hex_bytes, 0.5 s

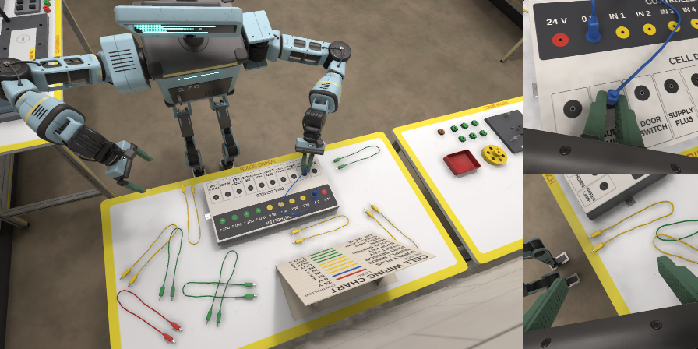R -337 842 430, 47 88 0, 0 0 -100, 110. L 247 982 548, -7 76 -65, -99 0 11, 12. Base. Camera 1056, 6 88 46, 100 -7 0

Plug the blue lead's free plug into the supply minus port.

8008008008008008000007BF80C855800800800FFF800800800
